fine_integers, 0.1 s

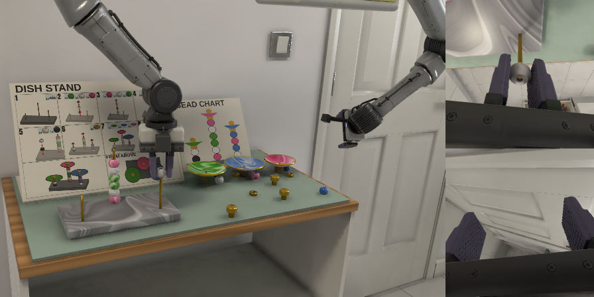R 249 -343 925, 83 -30 -47, 44 -16 88, 94. L 29 396 945, -1 0 -100, -25 -97 0, 24. Base. Camera -898 745 1304, 84 -46 -29, -46 -88 5
24893,-34343,92517,17555,12355,7445,9400,2927,39589,94516,31137,-3992,-226,2356,0,0,0

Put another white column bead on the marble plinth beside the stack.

24926,-34357,92498,17555,12356,7449,9400,2956,39609,93264,31252,-4000,-1929,18,1,-21,2
